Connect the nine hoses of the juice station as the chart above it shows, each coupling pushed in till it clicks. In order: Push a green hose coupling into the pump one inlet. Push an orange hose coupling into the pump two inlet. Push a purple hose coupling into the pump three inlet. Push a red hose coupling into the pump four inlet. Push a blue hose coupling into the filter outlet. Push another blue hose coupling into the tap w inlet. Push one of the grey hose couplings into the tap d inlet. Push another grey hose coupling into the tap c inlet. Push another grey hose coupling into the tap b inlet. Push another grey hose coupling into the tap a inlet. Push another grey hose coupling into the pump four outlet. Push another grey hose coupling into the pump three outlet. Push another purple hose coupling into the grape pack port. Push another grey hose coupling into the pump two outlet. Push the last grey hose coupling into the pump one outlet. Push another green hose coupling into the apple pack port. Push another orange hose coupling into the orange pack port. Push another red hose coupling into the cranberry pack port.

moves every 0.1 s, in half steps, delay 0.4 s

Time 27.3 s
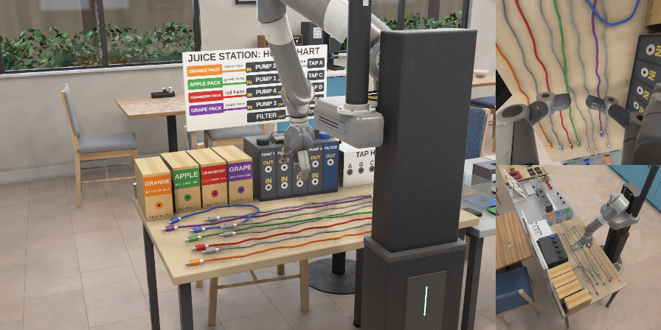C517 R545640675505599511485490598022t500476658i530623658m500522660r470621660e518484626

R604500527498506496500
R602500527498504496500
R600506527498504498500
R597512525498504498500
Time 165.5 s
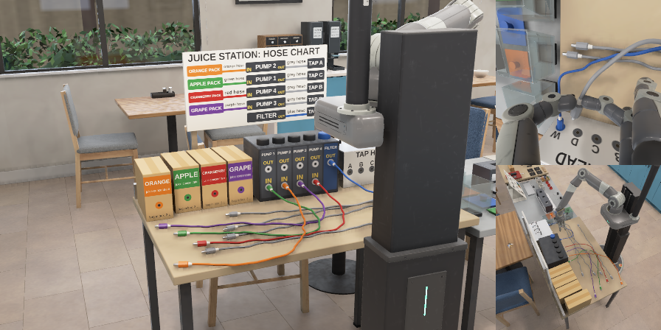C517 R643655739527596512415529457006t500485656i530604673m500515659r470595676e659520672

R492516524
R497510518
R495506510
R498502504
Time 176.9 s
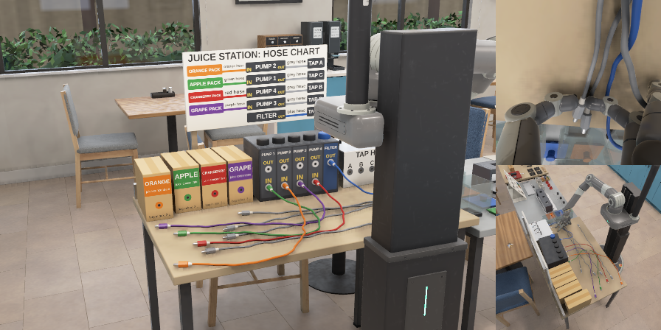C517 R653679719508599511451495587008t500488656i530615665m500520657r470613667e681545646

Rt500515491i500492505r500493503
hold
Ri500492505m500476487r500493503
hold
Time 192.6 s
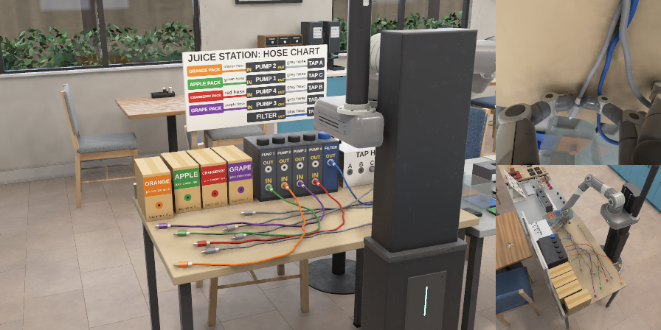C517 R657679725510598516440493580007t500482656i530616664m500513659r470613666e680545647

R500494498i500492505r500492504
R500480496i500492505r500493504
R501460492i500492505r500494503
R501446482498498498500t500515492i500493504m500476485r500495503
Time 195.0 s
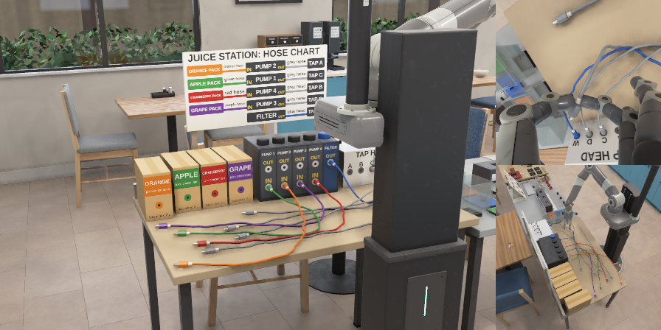C517 R636642713515599507401515506007t500483657i530594676m500513660r470595677e670505651

R469498538499466492500
R469512542499466492500
R467522546501466490500e467522546
R465538548501470492500e469538548
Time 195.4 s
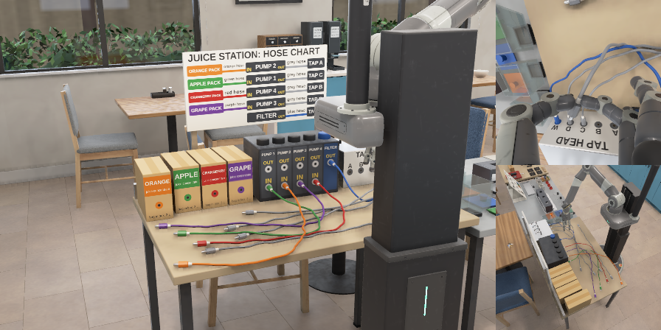C517 R628637721520598509405521476007t500483657i530594676m500513660r470595677e661501661

R469558548500476494500e466552552
R473574546502482494500e470566550
R477582543502488496500
R482576535502492498500
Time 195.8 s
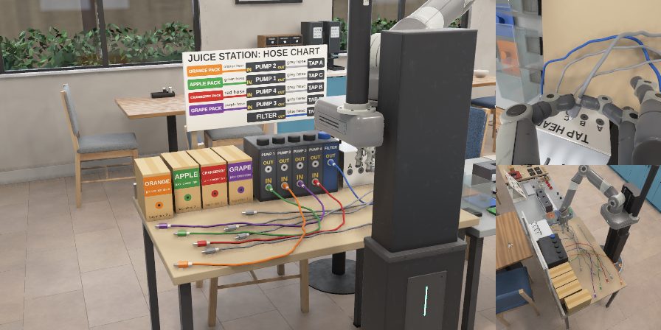C517 R622641730523596514414527456007t500483657i530594676m500513660r470595677e655503668

R486558527
R491540519
R495524514
R498512506
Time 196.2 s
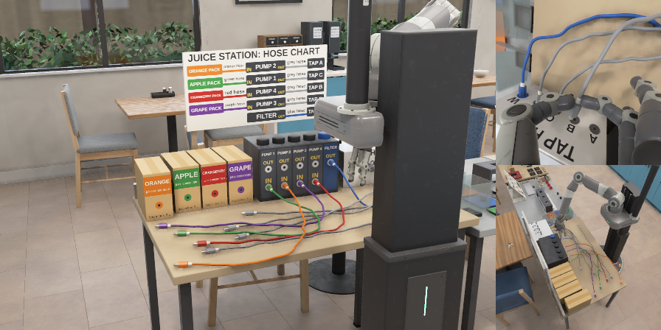C517 R616659741524596517422530445007t500483657i530594676m500513660r470595677e646520682

Rt500515492m500474484r500499500
Rt500512494i500497501m500479488r500498501
Rt500509496i500495502m500484492r500496501
Rt500508496i500497501m500486492r500497501
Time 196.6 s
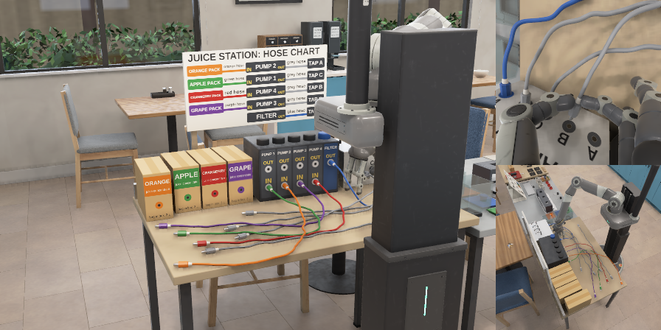C517 R615665744524595517422530445007t500483657i530594676m500513660r470595677e644526684

R498498502500498500500t500508496i500501500r500500499
R496494506498496500500m500485492r500502499
R495492510498494500500e500500500
R493492512498494500500e498502502
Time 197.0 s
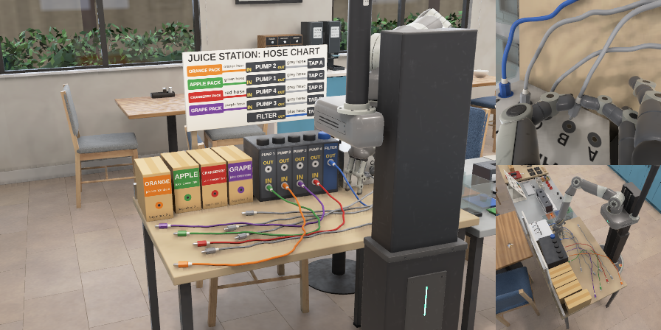C517 R615665744524595518422530445007t500482657i530591677m500513661r470591678e644526684

R493496510498496500500i500501500r500502500e494500504
R495500510e494502504
R497502508e496506504
R495502508e496506504
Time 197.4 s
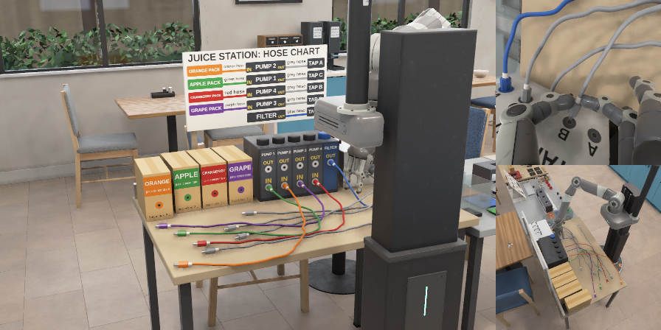C517 R614664746524596517424529442007t500482658i530593677m500513661r470593677e643526685

R495502508502498500500e500502500
R496500506506494504500
R496498506508492507500t500509496i500500499m500484491r500500499
R495498508506494506500t500511494m500481488
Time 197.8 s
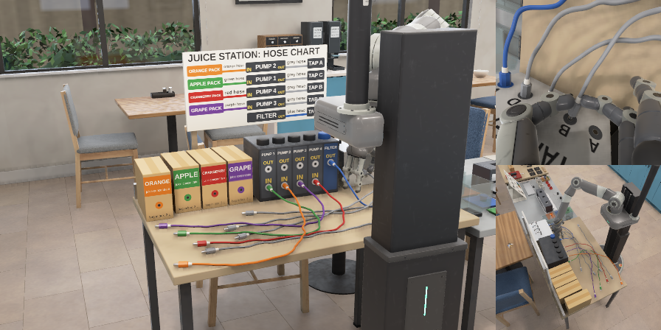C517 R613664748524596517425529441007t500482658i530594677m500513661r470595677e642527686

R495498508504496504500t500513493m500479487
Rt500515492i500501500m500476485
R496498502502498500500t500516491m500474483
Rt500518489m500472480
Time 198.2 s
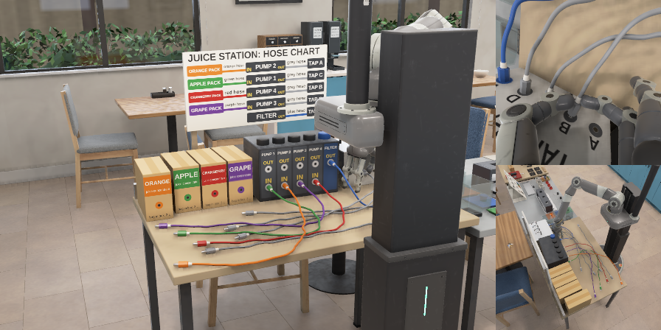C517 R612664748520596521426529439008t500482658i530594677m500513661r470594677e644527684

hold
R496500504
R494500506
R493498510
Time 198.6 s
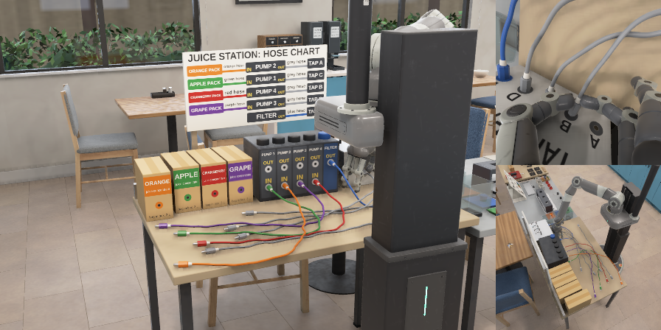C517 R612664749519595523427529439007t500482658i530595676m500512660r470595676e645527683

R491498513
R491498515
R491498517
R491498515
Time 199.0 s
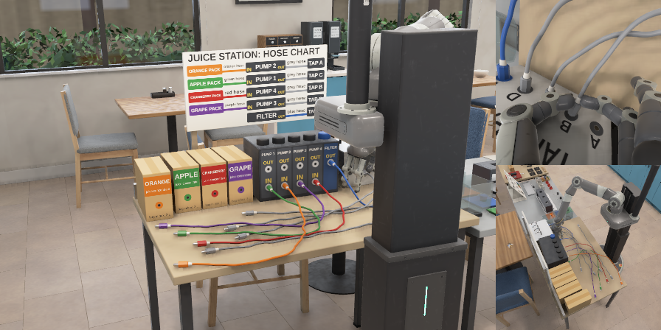C517 R612664750519595523426529439007t500483658i530595676m500513660r470595676e645527684

hold
hold
R494498506
R496498502m500472481
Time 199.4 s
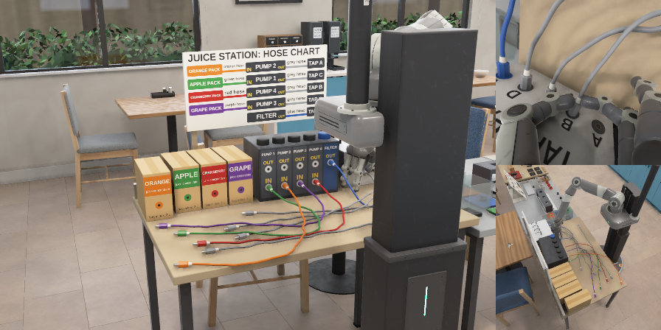C517 R612664751519596523426529439007t500483658i530595676m500513660r470595676e644527684

Rt500512493i500508496m500480487r500508497
R498498502t500501497i500517491m500496495r500520489
Rt500494500i500522487m500508499r500522487
Rt500493500i500519487m500510500r500518488
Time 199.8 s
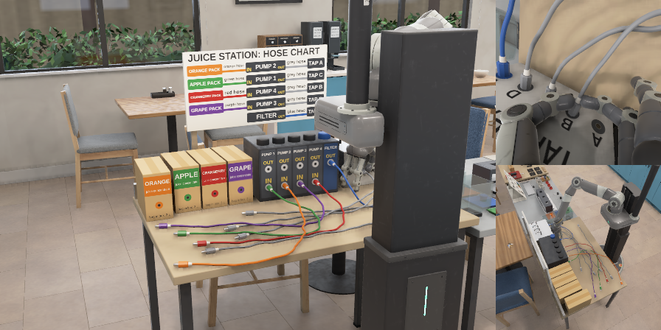C517 R612664751519595523426529439007t500483658i530595676m500513660r470595676e644527684

Rt500493501i500514489m500510500r500514489
Rt500497501m500505501r500511490
Rt500499500m500501500r500509492
Rm500499500r500507494
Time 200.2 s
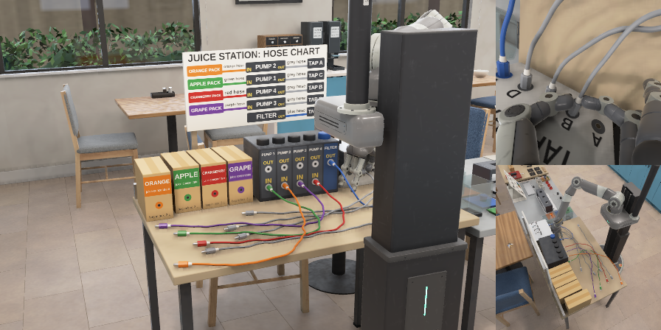C517 R612664751519595523427529439013t500480657i530614666m500517659r470613666e644527684

hold
Rm500499500
hold
hold
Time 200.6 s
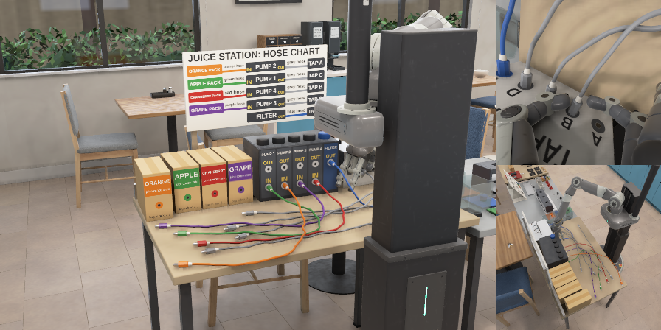C517 R611664751519595524427529438025t500475658i530624658m500523660r470626656e644527684

R500492498
R498484496
R497468492r500501498e509478491
R499452484r500501499
R502430472r500500499
R503416460498504502500r500500499e520426465
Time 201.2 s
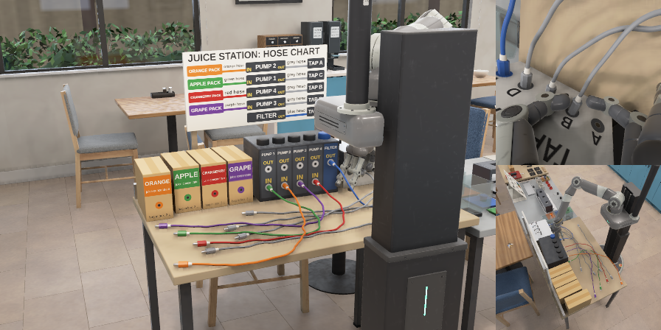C517 R611663751518595524427529438024t500475658i530624657m500522660r470627655e644526684

R507420450498508502500t500502500i500498502m500497499r500499501e527432458
R516436445498514504500t500500501i500501499m500499500r500502498
R522460443498520506500t500501500r500505496
R528480446497526508500i500501499
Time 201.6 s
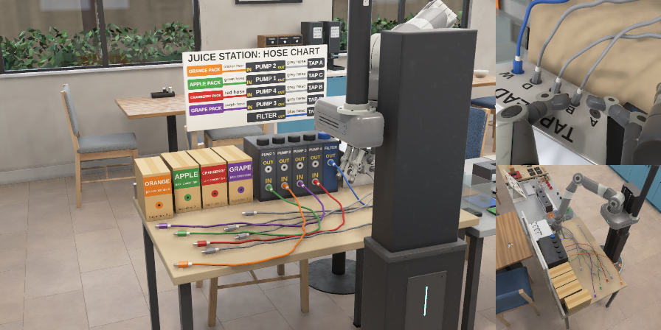C517 R611653747519595524427530438023t500475658i530624657m500522660r470625657e647517681

R530490448499530510500r500502498
R530494450499532510500e537494460
R530504450499534510500e539506463
R527514452501534510500e539512465
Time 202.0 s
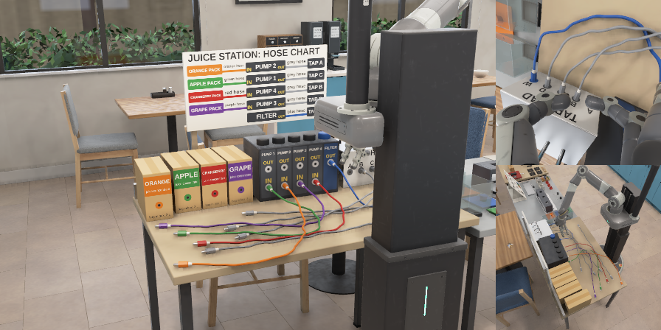C517 R615638734518596521419526448022t500476658i530625657m500521660r470624658e654503669

R527516456501534510500e537514464
R527516458501534510500e535514464
R525518460503534508500e535516464
R523520461503534508500
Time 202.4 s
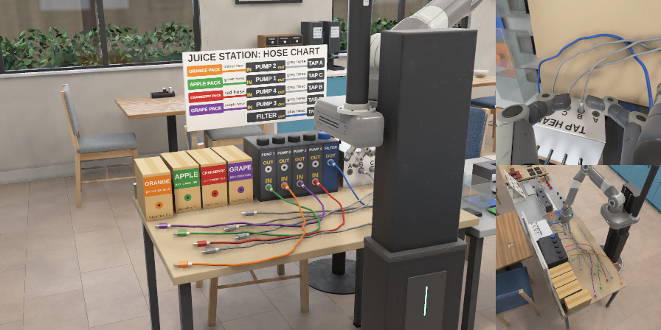C517 R621637724515597517408520467021t500476658i530625657m500521660r470625657e661502662

R521520461505532508500
R523516461505532508500
R521512459505534508500
R521510459508534507500e534520450
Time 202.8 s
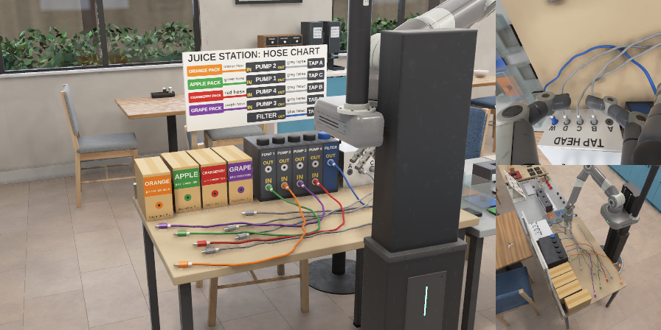C517 R627642713512598516401513497021t500476658i530625657m500521660r470625657e670506652

R521508461508534507500e534522446
R523506461508534507500e532520442
R525510460508532507500
R523514457508532505500
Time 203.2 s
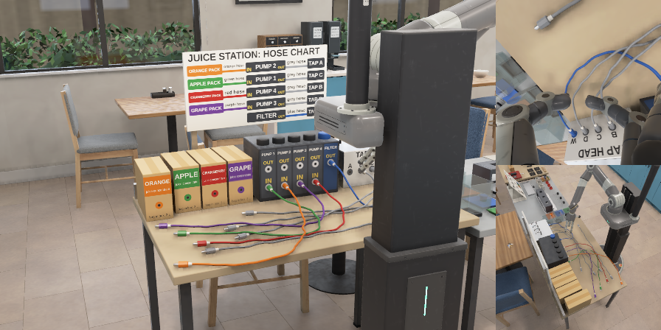C517 R631645706510598517402507520021t500476658i530625657m500521660r470625657e676509645

R523520454508530505500
R525528452508528503500e512510465
R526538450506526502500e505502482
R527542452506524502500e510516475
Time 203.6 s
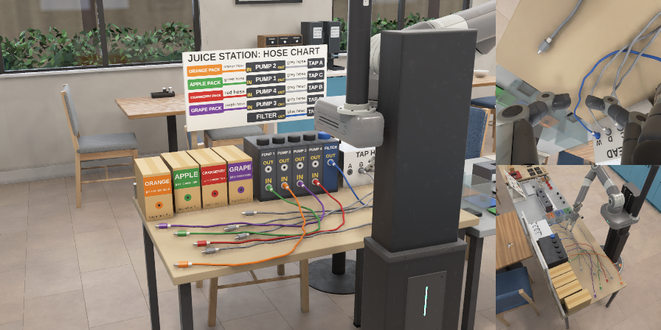C517 R637647696510597521412499548021t500476658i530625657m500521660r470625657e684515629

R523540456506520502500e510522475
R521532463504516500500e507516484
R514524475502510500500e505514488
R509520487502506500500
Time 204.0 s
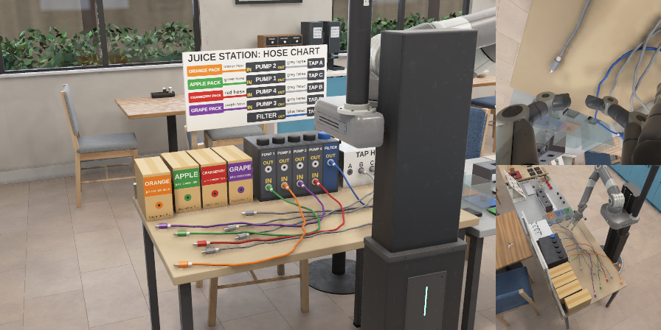C517 R642653687512596523423495563021t500476658i530625657m500521660r470625657e686517624

R505512492
hold
hold
hold
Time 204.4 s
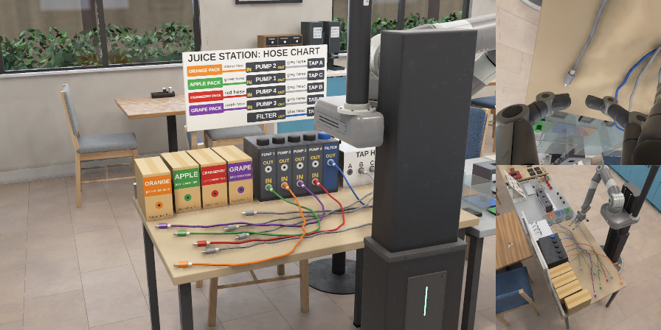C517 R646661678514596525432491573021t500476658i530625657m500521660r470625657e688522619

R500512498
R500524496500498500500
R498530496500496500500
R496532496500496500500
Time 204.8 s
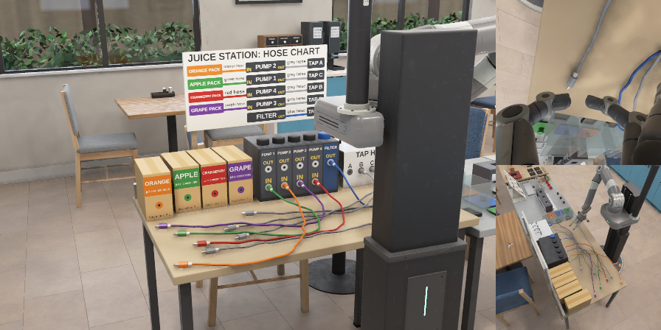C517 R647662678514596525432491573021t500476658i530625657m500521660r470625657e688523618

R494532496500496500500e508552478
R496532498500496500500
R502536498498498502500
R502540500e506604414
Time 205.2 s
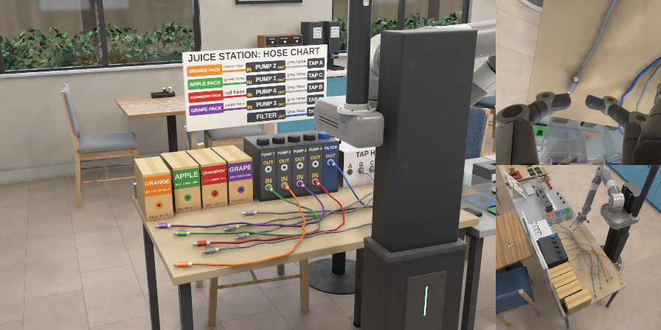C517 R647667677514596525431491572021t500476658i530625657m500521660r470625657e689529619

R502532502e503628376
R504514498
R502506500
hold
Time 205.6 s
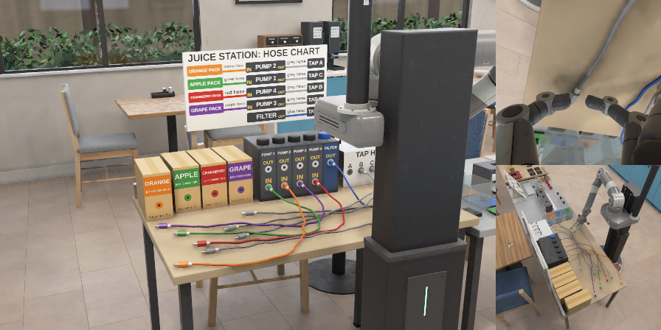C517 R646674676513596525430491570021t500476658i530625657m500521660r470625657e690536617

hold
Rt500499501
R500502500500500502500t500504501m500495500
hold
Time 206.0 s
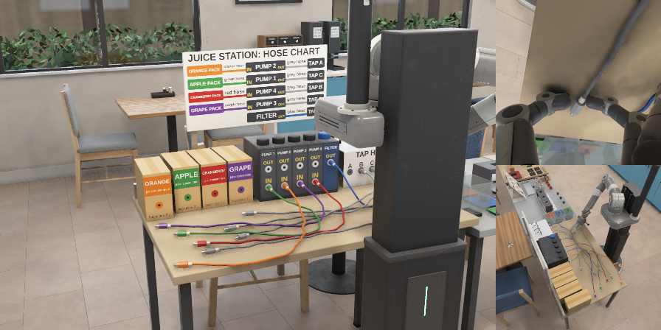C517 R647678677513596524429491570021t500477657i530625657m500521660r470625657e690552601

Rm500495500
Rt500503501m500495500
Rt500500499m500496498
Rt500507496i500494505m500486492r500495504
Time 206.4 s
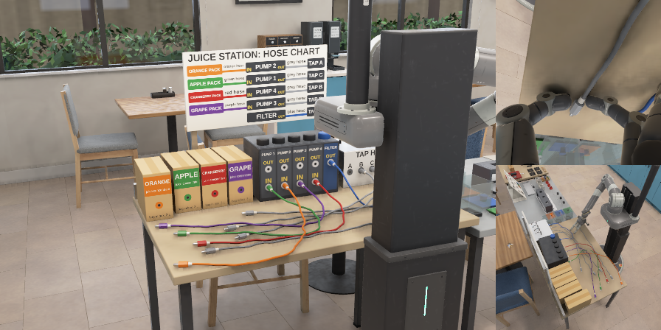C517 R647678677512596524429491570019t500478657i530625657m500520660r470625657e690552601

Rt500513492i500493506m500478485r500493506
Rt500516491i500493506m500475484r500493506
Rt500513494i500492506m500480488r500492506
Rt500510496i500492506m500484492r500492506
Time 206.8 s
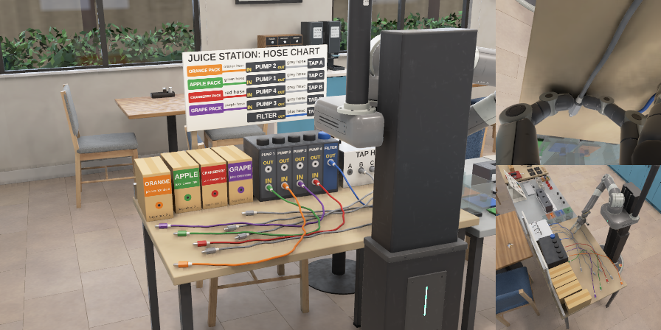C517 R647678677512596524429491570011t500481657i530625657m500515659r470624657e690552601

Rt500508497i500492506m500487494r500492506
Rt500510496i500492505m500484492r500492505
Rt500512494i500492505m500481489r500492505
R500498498t500514492i500492505m500477485r500493504
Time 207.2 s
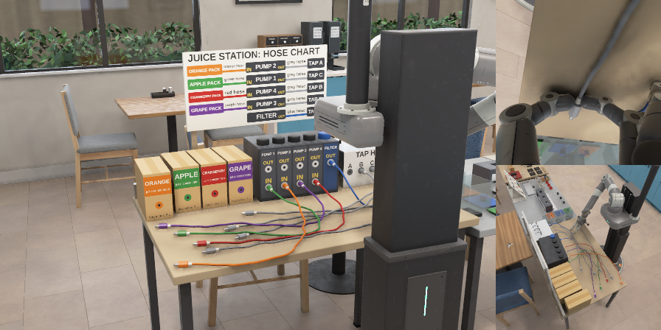C517 R647679677512596524430491570007t500482656i530616664m500513659r470616664e690552601

R502492498t500516491i500492505m500474483r500493504
R500482498500500496500t500517490i500492505m500473482
R496470500500498496500i500492505r500496502e503468518
R494454504500494496500t500514493i500492505m500477486r500496502e505428544
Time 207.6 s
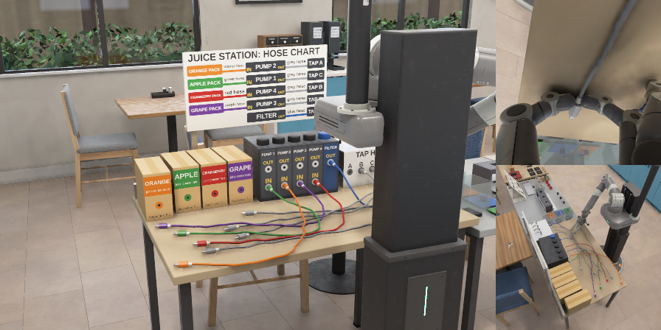C517 R646678677511596525430490570007t500483657i530612667m500514660r470606671e690552601

R491440509498490498500t500510495i500492504m500482490r500495502
R489436517496484498500t500508496i500495502m500485492e491386578
R488440523494478498500t500510495m500482490r500497501e477376599
R484448533492472495500t500512493i500498500m500479487r500498501e472400584
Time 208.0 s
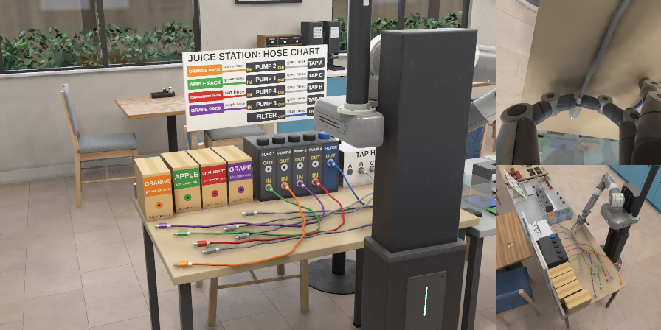C517 R646674677513596525429491570007t500483657i530604672m500514660r470600675e691548602

R477456537492470495500t500514492i500498501m500477485r500499500
R475462536492468495500t500515491m500474483
R477470541492466495500t500517490m500472481r500501499
R477478541492466493500
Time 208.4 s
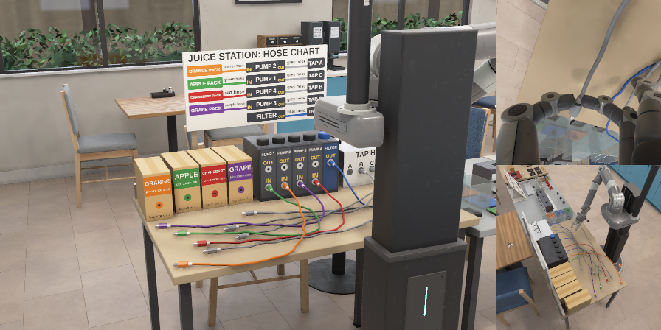C517 R644660681512596524419495559007t500483658i530596676m500514660r470594677e687520622

R475480540494466494500
R473480540494466494500
R473480538495466492500
R475478540495466492500e461470545
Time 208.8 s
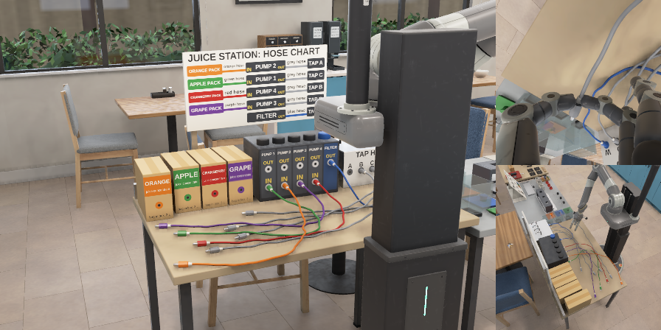C517 R639653688510597522408500540006t500484657i530594677m500513660r470593677e682511632

R477476541497468492500e461470539
R477472539497468492500e457466537
R477468539497466492500t500516491m500474483
R475466540499466492500t500513493i500499500m500478486r500499501
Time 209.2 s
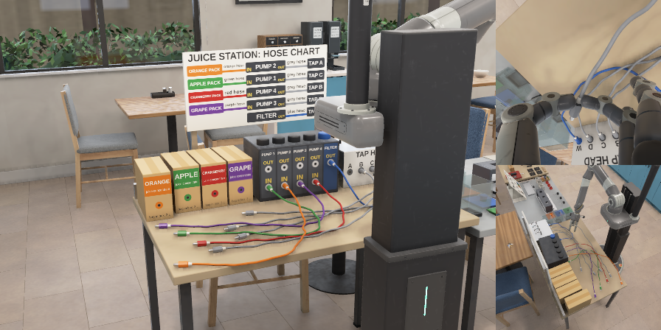C517 R633648697510597520401507514006t500484657i530594677m500514661r470594676e673503645

R475464542499468492500t500515491m500475484
R473466548499468490500t500516490m500473481
R468468556499466490500t500517489i500501499m500471480e458478527
R468480562501466492500t500515491m500474483
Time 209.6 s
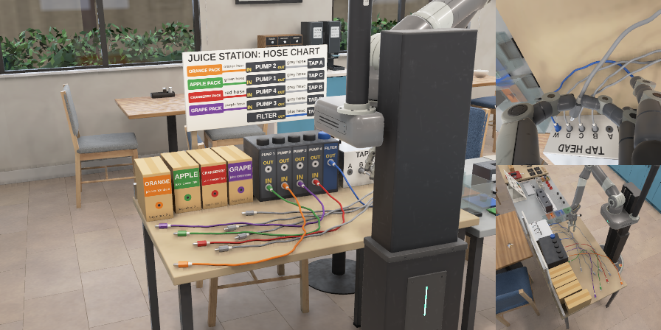C517 R628642706511597520402514488006t500484658i530594677m500514661r470594676e664495653

R469498568501468492500t500517489m500471480
R469524568501470490500r500501499
R467550566503472492500
R468568556502478494500e482568557
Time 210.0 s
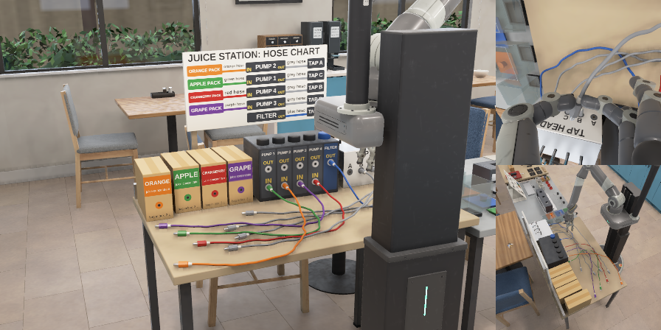C517 R621634718513596523411521460006t500484658i530593677m500514661r470594677e652488661

R469578542502484496500e482578555
R470580530504488496500e483578549
R469576520e485572539
R473564510502498500500
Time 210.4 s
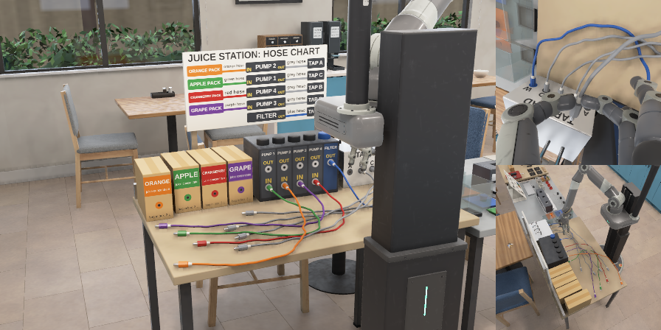C517 R615640732513596526422526443006t500484658i530594676m500514661r470594676e646494671

R480550503
R486536499
R492524499t500516490m500473482r500499501
R494512500t500514492i500499501m500476485
